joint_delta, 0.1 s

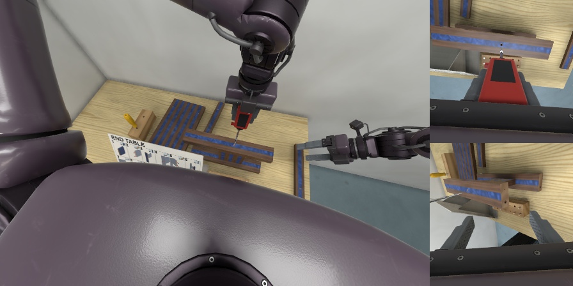R joints 96 87 -112 113 -54 35 -60, 385 -256 304, 0 71 -71, 0 -71 -71, 86. L joints 132 13 -109 112 -66 34 11, 380 -3 439, 0 0 -100, 4 -100 0, 42. Torso joints 822. Base. Camera 115 13 791, 42 11 -90, 25 -97 0

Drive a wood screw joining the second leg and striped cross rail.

R500501500501500500500500 L501500502500499502501490 B500500500
